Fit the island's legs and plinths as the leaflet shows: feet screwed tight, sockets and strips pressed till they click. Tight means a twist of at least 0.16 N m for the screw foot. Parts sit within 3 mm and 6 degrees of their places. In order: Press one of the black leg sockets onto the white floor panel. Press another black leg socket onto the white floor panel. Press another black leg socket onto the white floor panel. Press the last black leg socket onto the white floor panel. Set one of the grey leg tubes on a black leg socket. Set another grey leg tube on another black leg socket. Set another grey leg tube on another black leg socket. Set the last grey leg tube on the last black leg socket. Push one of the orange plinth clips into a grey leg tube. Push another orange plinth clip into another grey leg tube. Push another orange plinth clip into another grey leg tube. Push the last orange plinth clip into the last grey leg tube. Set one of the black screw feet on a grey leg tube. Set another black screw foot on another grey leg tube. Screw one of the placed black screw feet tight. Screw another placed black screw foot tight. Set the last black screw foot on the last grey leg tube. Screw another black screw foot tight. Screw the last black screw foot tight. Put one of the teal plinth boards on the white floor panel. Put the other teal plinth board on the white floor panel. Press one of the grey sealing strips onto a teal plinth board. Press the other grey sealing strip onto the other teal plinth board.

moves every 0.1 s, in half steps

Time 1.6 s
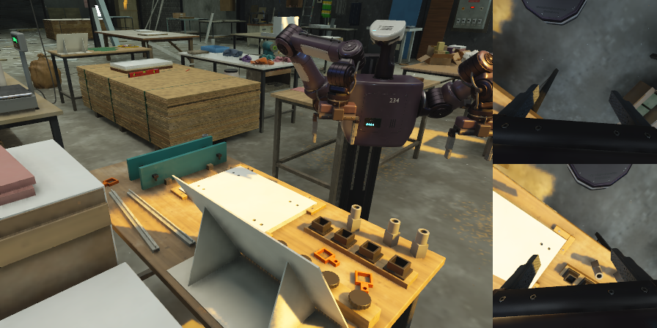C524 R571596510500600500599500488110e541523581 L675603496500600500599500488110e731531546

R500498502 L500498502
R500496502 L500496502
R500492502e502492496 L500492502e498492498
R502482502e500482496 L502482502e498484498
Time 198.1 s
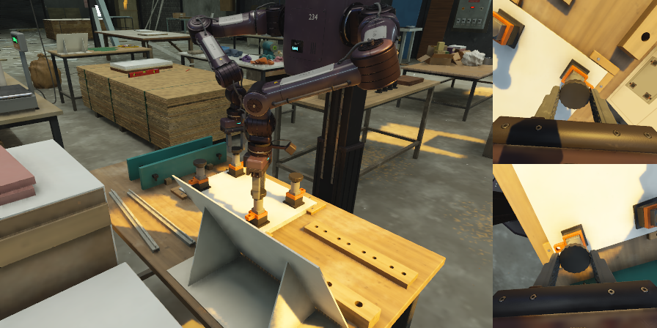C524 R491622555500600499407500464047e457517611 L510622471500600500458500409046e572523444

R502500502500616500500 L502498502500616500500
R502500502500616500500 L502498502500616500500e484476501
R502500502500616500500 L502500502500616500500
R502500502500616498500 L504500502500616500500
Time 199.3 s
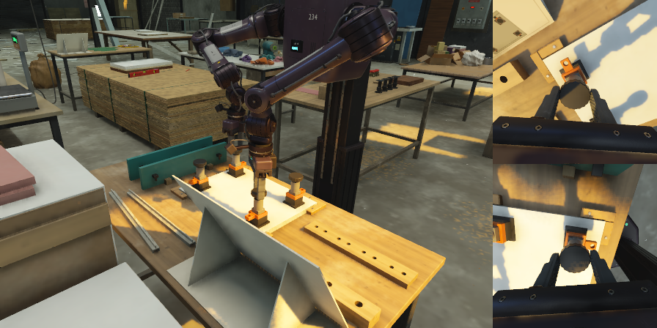C524 R491623555500600500566500575047e460529617 L510623471499600500495500600046e564509445

R502500500500616500500e504512504 L502500500500614498500e494502502
R502500500500616500500e500498494 L502500500500614500500e498504500
R502500500500616498500 L504500500500616500500
R502500500500616500500e502508502 L502500500500616500500e496502500
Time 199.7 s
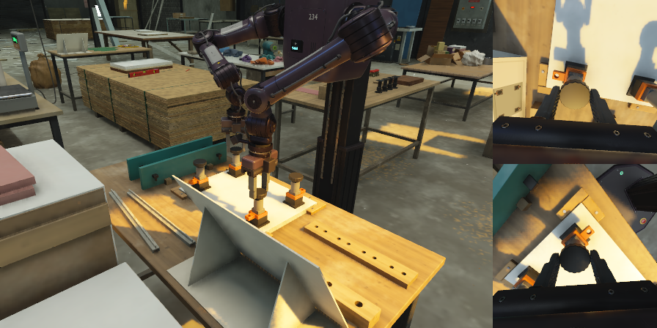C524 R491623555500600500600500496047e461530618 L510623471500600500574500567046e564508446

R502500502500614500500e498496496 L502500500500614500500
R502500500500602500500 L502500500500602500500
R502500500500584500500e500502500 L502498500500582500500
R502500502498550500500 L502498500500546500500
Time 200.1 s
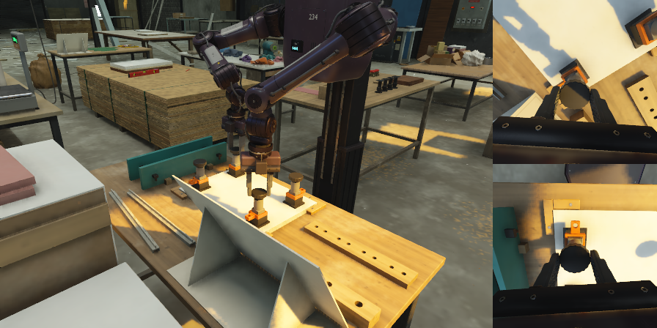C524 R491623555500600500569500428047e461531618 L510623471500600500600500497046e562506446

L502498500500516500500
R502500500500502500500
hold
hold
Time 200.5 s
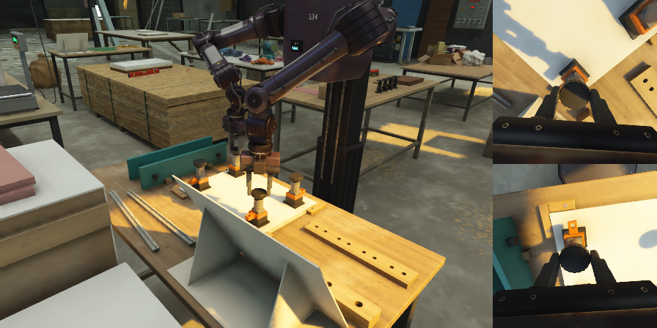C524 R491623555500600500564500423047e461531618 L510623471500600500600500490046e562505446

R502500500500500500515 L502498500498500500514
R502500500500500500509 L502498502498500500510
hold
hold
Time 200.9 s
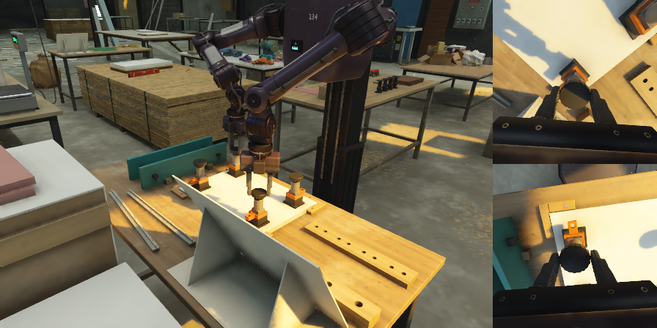C524 R491623555500600500564500423055e461531618 L510623471500600500600500490046e562505447

hold
R502498502 L502500500
R502498502500492500500 L502500500500492500500
R502498502500452500500 L502498502500450500500
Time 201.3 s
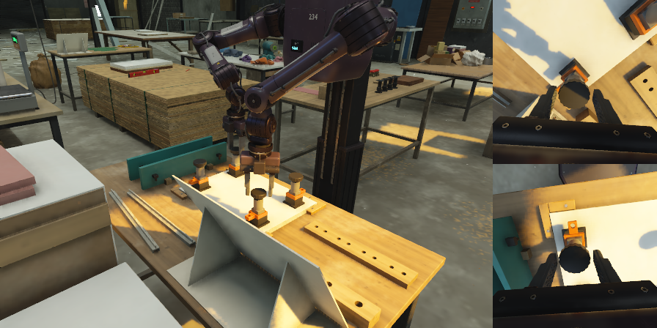C524 R491623555500600500566500425056e461531618 L510623471500600500600500493056e562505447

R502498500500408500500 L502498502500406500500
R502500500500388500500e493484489 L502500500500388500500
R502500502500384500500 L502500500500384500500
R502498500500384500500 L502498500500384500500
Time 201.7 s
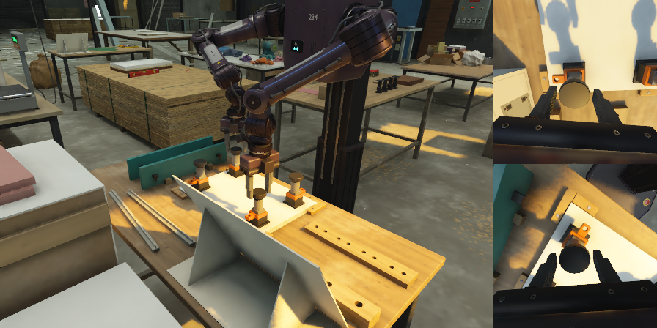C524 R491623555500600500600500493056e460528617 L510623471500600500575500566056e565511445

R502498500500384500500e493480487 L502498500500384502500
R502498502500384500500 L502500500500386502500
R502498502500384500500 L502500502500386500500
R502500502500384500500e493480487 L502498502500384500500
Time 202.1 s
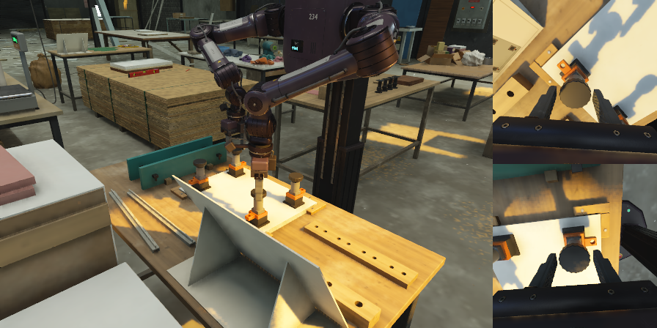C524 R491623555500600500568500573056e458524614 L510623471500600500497500600056e569517444

R500500500498384500500 L502498502500384500500
R502498500498384500500 L502498500500384500500
R502498502500384500500e495480486 L502498502500384500500e502518504
R502498502500384502500 L502500502500384500500
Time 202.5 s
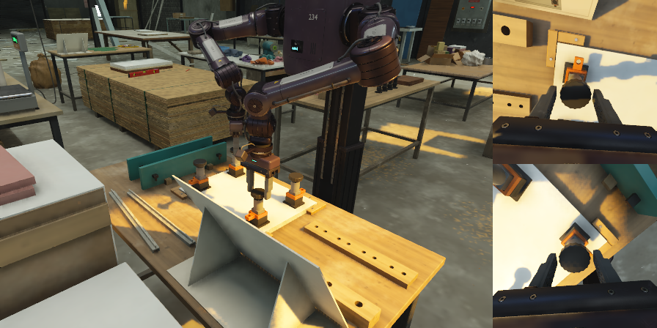C524 R491623555500600500487500599056e457520612 L510623471500600500420500560056e572522444

R502500500500384500500 L502500502500384500500
R502500502500384500500e497478482 L504500500500384500500
R500498500498386500500 L502498500500386500500
R502498500500386500500 L502498500500386500500
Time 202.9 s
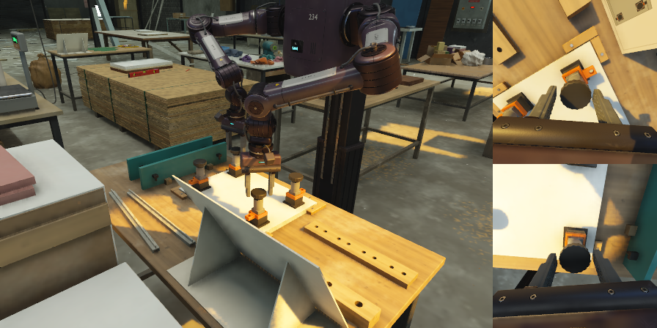C524 R491623555500600500415500552056e456515609 L510623471500600500403500477056e574527445

R502498502500384500500e497474478 L500498502500384500500e500514504
R502498502500384500500e499480484 L502500502500384500500
R500500502500384500500e500496496 L500498502500384500500e496502502
R502500502500384500500e500502500 L502498502500384500500
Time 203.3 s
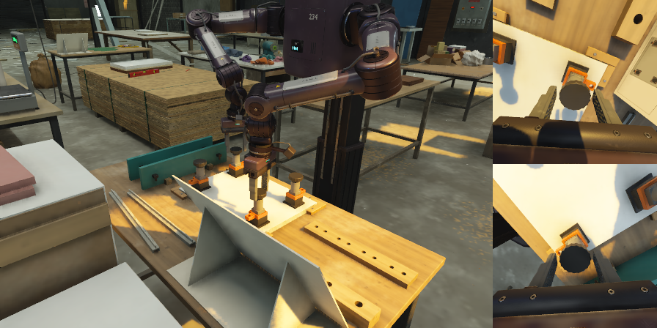C524 R491623555500600500406500467056e456511606 L510623471500600500457500410056e575529445

R502500502500384500500e500502502 L500498502500384500500e494500502
R502500502500384500500 L502500502500384500500e496498500
R502500502500388500500 L502498502500388500500
R500496500500398500500 L502498502500400500500
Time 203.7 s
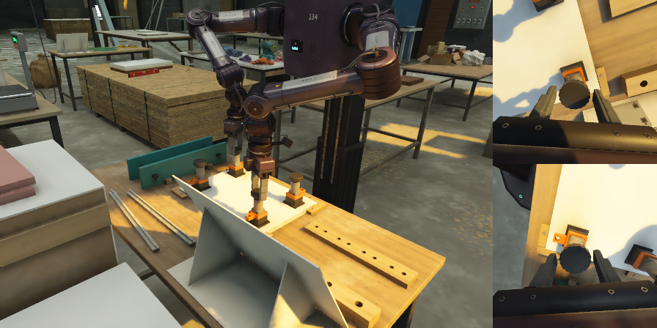C524 R491623555500600500465500406056e456510604 L510623471500600500542500409056e575530445

R502498500500416500500 L502500500500418500500
R502498500500450500500 L502500500500454500500
L502498502500486500500
hold
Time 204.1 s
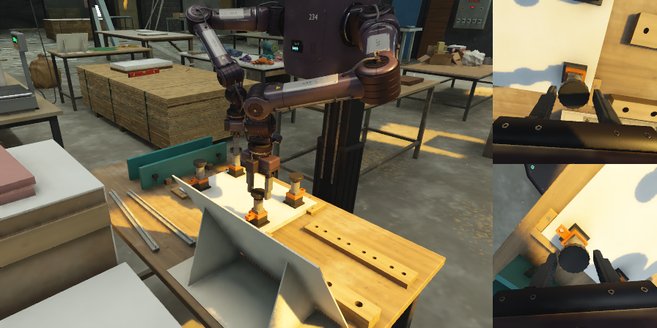C524 R491623555500600500505500400056e456507602 L510623471500600500573500432056e575532446

hold
R502500502500500500486 L502498502500500500486
R502500502
hold
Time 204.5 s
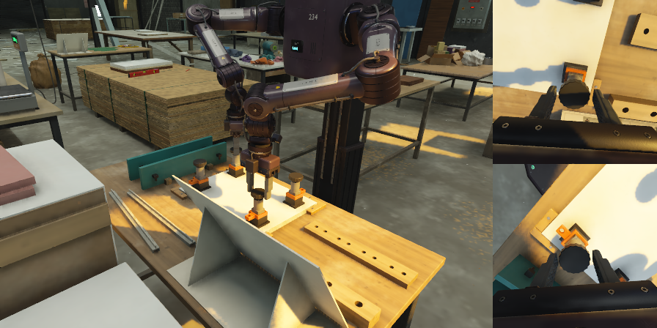C524 R491623555500600500505500400047e456507602 L510623471500600500573500432055e575532446

hold
hold
hold
R500498502500508500494 L502498502500508500493
R500500502500550500500 L502500502500550500504e492488497
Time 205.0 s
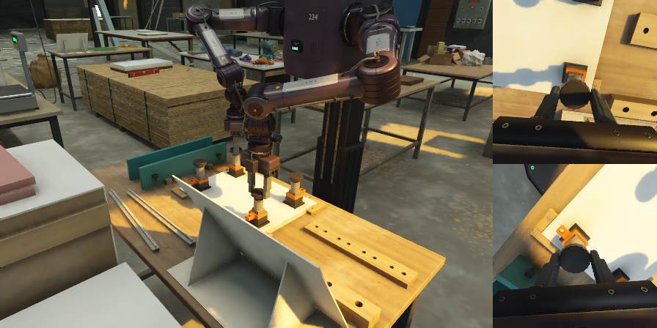C524 R491623555500600500503500400046e456507602 L510623471500600500572500430047e575532446

R502500502500594500500 L502500500500594500500
R502500502500612502500 L502500502500612500500
R502500502500614500500e499522520 L502500502500614500500
R500500502500616500500 L502500502500616500500
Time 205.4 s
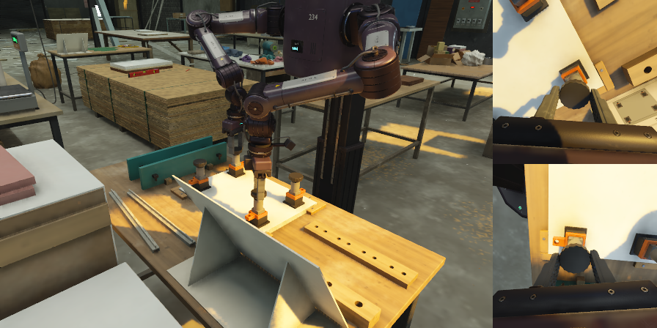C524 R491623555500600500431500427046e456512607 L510623471500600500501500400047e574528445

R502500502500616500500 L502500502500616500500e484478499
R502500502500616500500 L502500502500616498500
R502500502500616500500 L502500502500616498500
R502500502500616500500e503518508 L502500502500616500500
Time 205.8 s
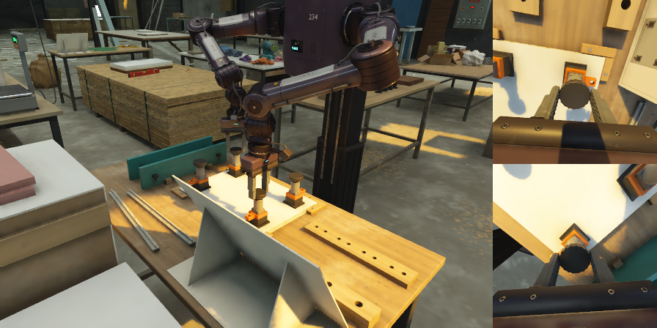C524 R491623555500600500400500508046e457518611 L510623471500600500423500436047e572524445

R502500502500616500500 L502500502500616500500
R502500502500616500500 L502500502500616498500e482476501
R502500502500616500500 L504500502500616498500
R504500502500616500500 L504500502500616500500
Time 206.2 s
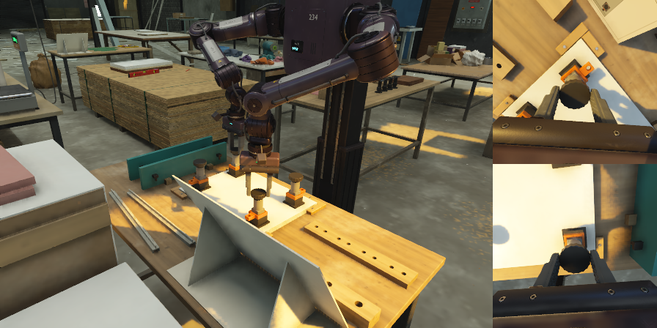C524 R491623555500600499443500582046e458522614 L510623471500600500402500519047e570519444

R504500502500616500500e504516506 L504500502500616500500e482476505
R504500502500616498500 L504500502500616498500
R502500502500616498500 L504500502498616500500
R504500502500616498500 L504500502498614500500
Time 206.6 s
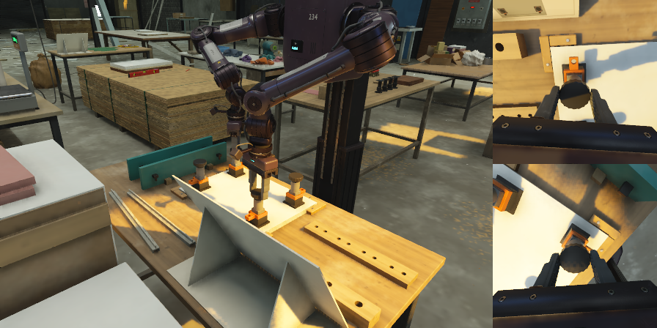C524 R491623556500600499528501596046e459526616 L510623471499600500453500588047e567514445

R504500500500614500500e504514502 L504500500500614500500e477474509
R502500500502614498500 L502500500500616498500
R502500500500616498500 L502500500500616500500e488490505
R502500500500616500500 L504500500500616500500e496506502
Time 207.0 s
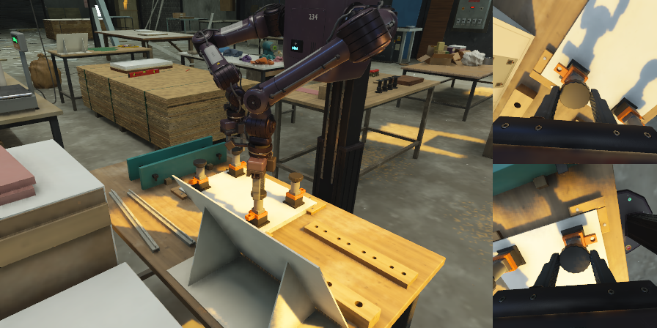C524 R491623555500600500592500540046e460530618 L510623471500600500538500592047e564509446

R502500500500616500500 L504500500500616500500e496504502
R502500500500616500500e498498498 L502500500500616500500e498506500
R502498500500614500500 L502498500500614500500
R502498500500604500500e502506500 L502498500500602500500
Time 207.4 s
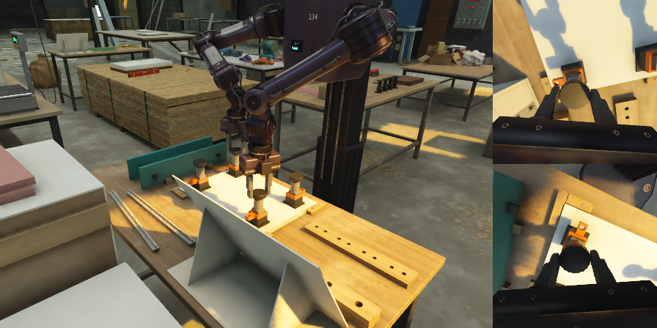C524 R491623555500600500590500455047e461531618 L510623471500600500595500530047e564509446

R502498500500588500500 L502498502500584500500
R502500502500554500500 L502498502500550500500
R502500502 L504498502500520500500
R502500502498506500500
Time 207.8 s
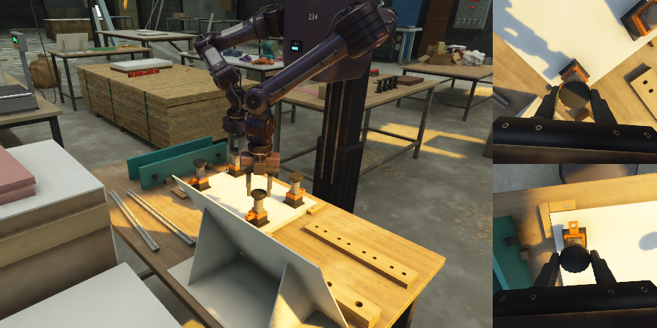C524 R491623555500600500565500424047e461533619 L510623471500600500600500492047e562506446

hold
R502500500500504500500 L502498502500504500500
hold
hold
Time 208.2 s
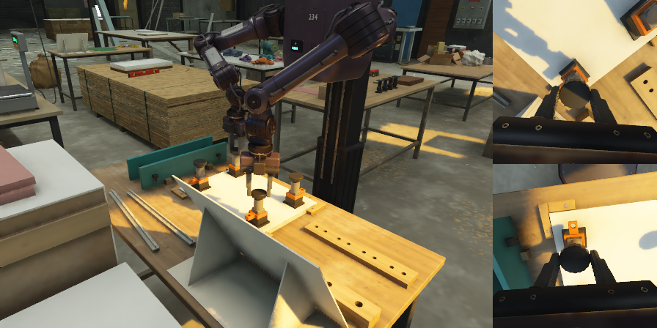C524 R491623555500600500564500424046e461533619 L510623471500600500600500492047e562506446

R502500502500502500516 L502498502500504500521
hold
hold
hold
hold
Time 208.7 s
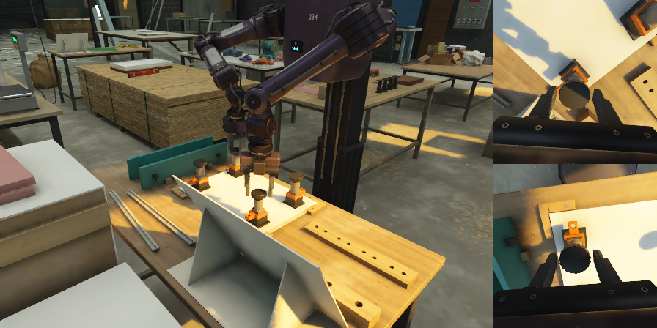C524 R491623555500600500564500423062e461533619 L510623471500600500600500491064e562506446

hold
R500494500 L502494500
R500468500e490476493 L502470500
R498446504e484452493 L508448495500496500500
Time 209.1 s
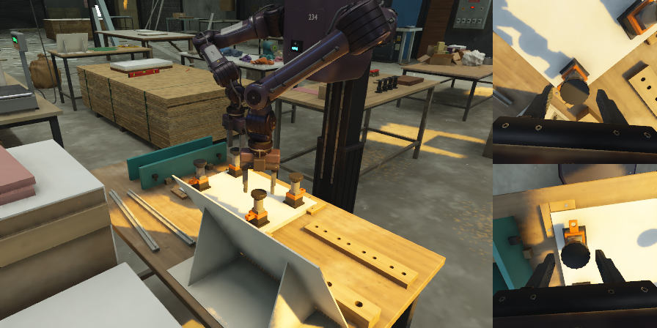C524 R491619555500600500564500423062e461530619 L510619471500600500600500491068e563505446

R477462520e487442517 L534460466500478500500
R453490537500498500500e497454544 L564488436500460500500
R443502544 L577504423500452500500e594516472
R439504546500498500500 L577504421500450500500e604524477
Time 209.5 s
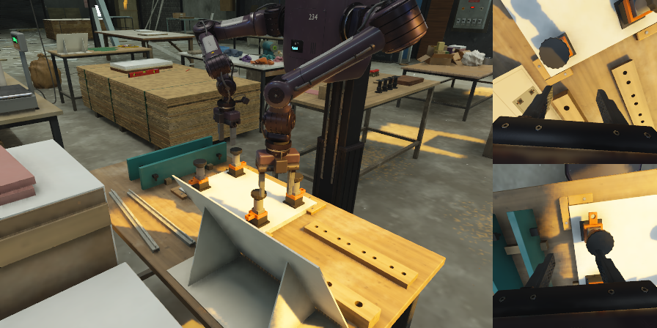C524 R480616563500600500565500424062e460521627 L523616457500600500598500521068e579503441

R439506546500498500500 L580502419500448500500
R439506546500498500500 L578500419500448500500e593516494
R439506548500496500500 L575500421500450500500e582516501
R441508546 L575500423500452500500e574512507
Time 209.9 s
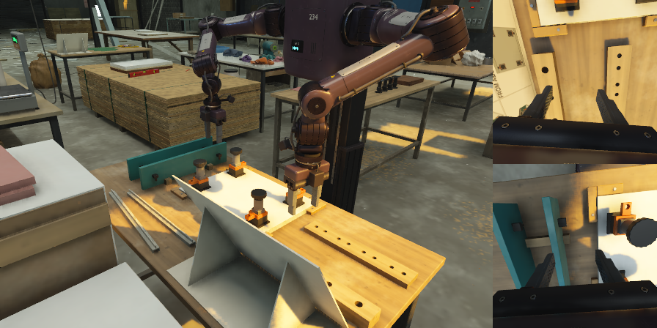C524 R467618573500600500566499425062e464517639 L540617439500600500582500557068e601507439

R453506537 L567498432500456500500
R466504526 L554498445500464500500
R483502513 L530500470498480500500
L511500491
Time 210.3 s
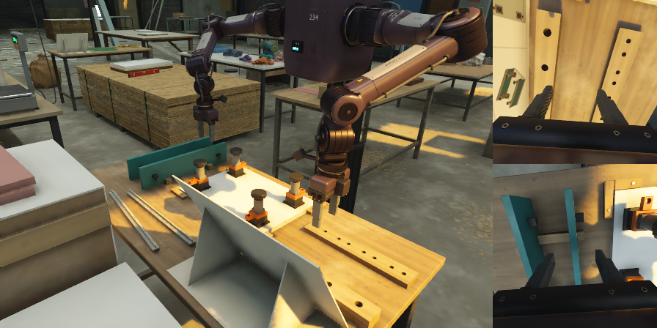C524 R461619578500600500566499425062e466517644 L550617429500600500568500573068e612508441

R500500502
hold
hold
hold
L500498502
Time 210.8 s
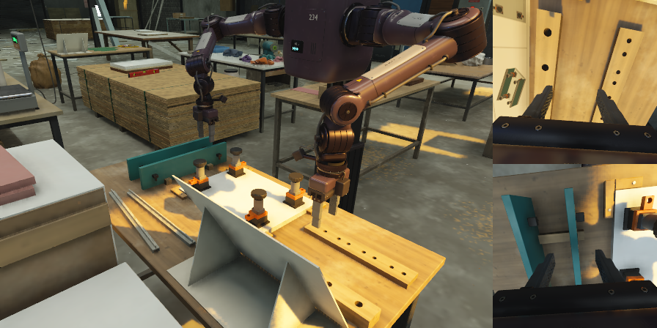C524 R460619578500600500566500425062e466517644 L550617429500600500568500573068e612508441

hold
R500498502500498500500
hold
hold
hold
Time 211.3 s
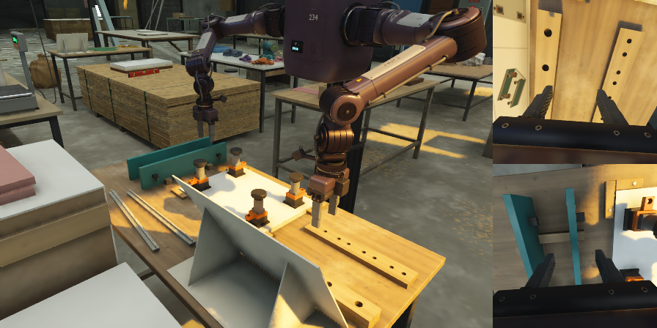C524 R460619578500600500567500426062e466517644 L549617429500600500568500573068e612508441

R468506470
R434512439
R425518429
R430526435
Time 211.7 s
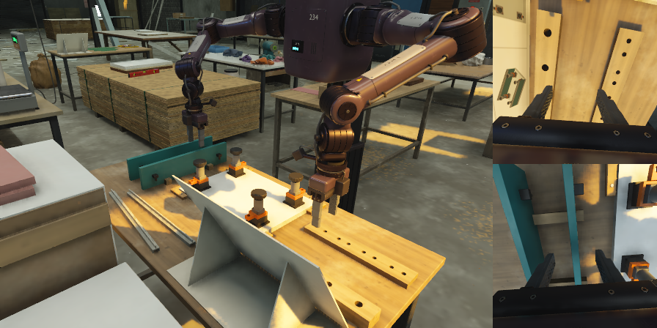C524 R449622567501600500567500426062e461519632 L549617429500600500568500573068e612508441

R455548459
R479568483
R496560500 L504496506500500500500
R502540504
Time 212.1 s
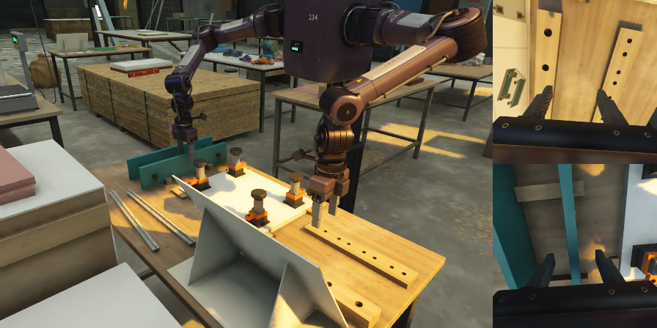C524 R442634561501600500567500426062e460526622 L549617429500600500568500573068e612508441

R502520502
R500506502
hold
hold
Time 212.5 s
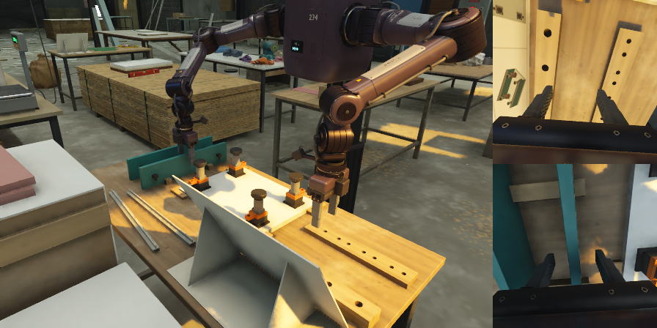C524 R442637561500600500567500426062e460527621 L549617429500600500568500573068e612508441

R502498502500500502460
R502498502500500500460
R502498502500500500460
R500498502
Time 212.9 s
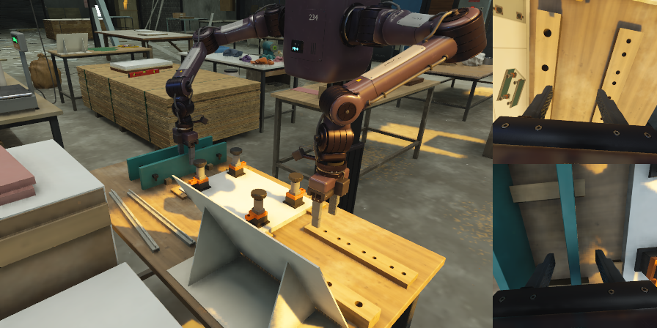C524 R442637561500600500567500426062e460527622 L549617429500600500568500573068e612508441

hold
R502498502500500500460
R502498502500500500460
hold
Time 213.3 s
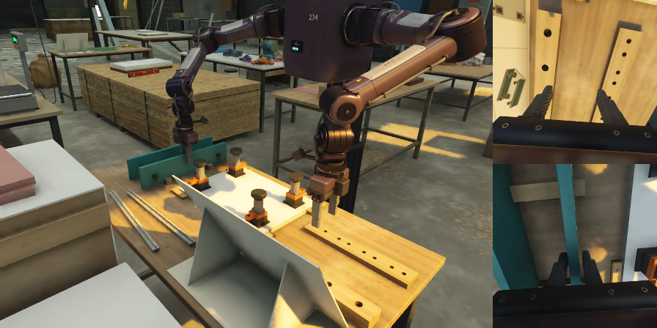C524 R442636561500600500567500426022e460527622 L549617429500600500568500573068e612508441

hold
hold
hold
hold
R502492502
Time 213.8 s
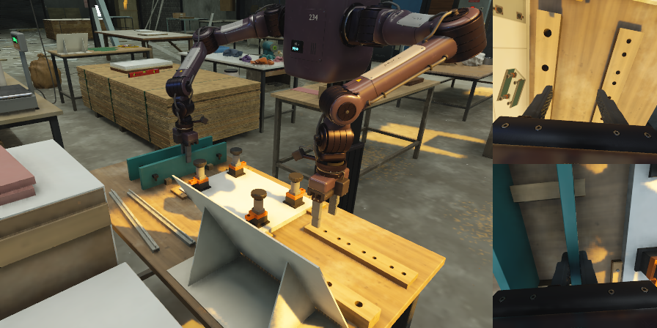C524 R442636561500600500567500426014e460527622 L549617429500600500568500573068e612508441

R502452502
R500410498500498500500e493456514
R505402484500484500500
R510412469500468500500
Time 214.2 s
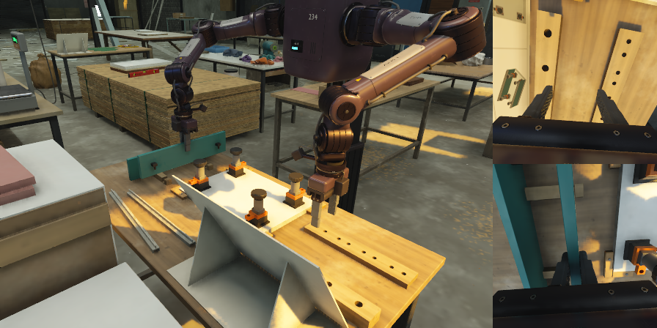C524 R442622560500600500571500429014e459520624 L549617429500600500568500573068e612508441

R513422453500456500500
R512430443500448500500
R514444443500446500500e489470449
R514452445500446500500e490460441
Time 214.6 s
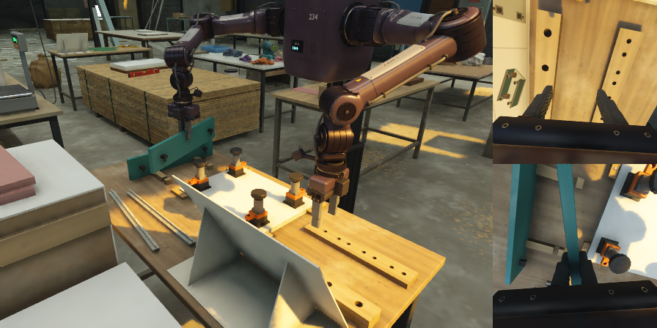C524 R445607548500600500592500461014e457513617 L549617429500600500568500573068e611508441

R514462447500448500500e492458437
R514470445498448500500e496458440
R514478445498448500500e500468440
R512484447500448502500
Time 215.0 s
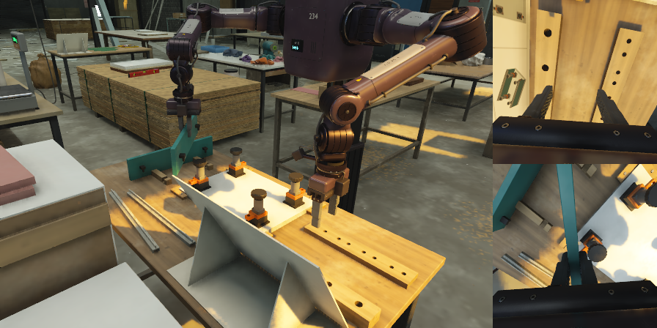C524 R447601536501600500600499501014e456505604 L549617429500600500568500573068e611507441

R514490445500448502500
R514494445498448500500
R514496447498446500500
R513498449500448500500
